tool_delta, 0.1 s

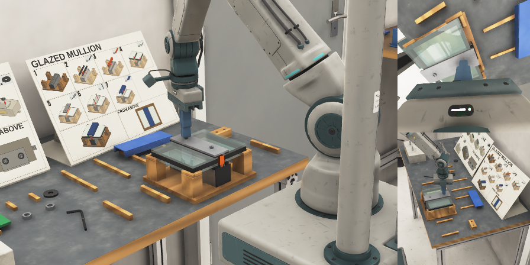R -51 595 1524, -1 100 1, -41 -1 91, 0. Base. Camera 1558, -1 36 93, 100 3 0

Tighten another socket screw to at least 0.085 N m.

R502500507501500527500 B500500500
